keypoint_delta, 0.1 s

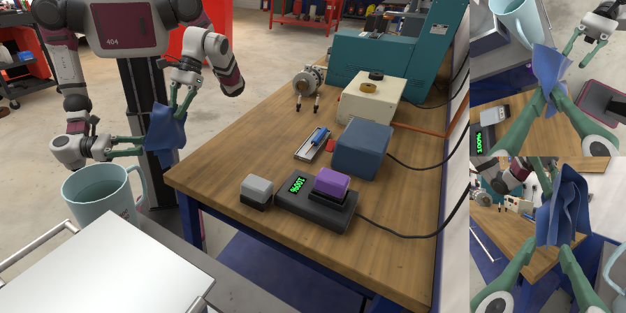R -280 455 672, 100 1 8, 8 1 -100, 40. L -164 362 695, -30 82 -48, -81 5 59, 3. Camera 1453, 0 59 81, 100 0 0

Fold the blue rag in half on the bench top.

R514494495496507509500508509 L500500499503500498496501504
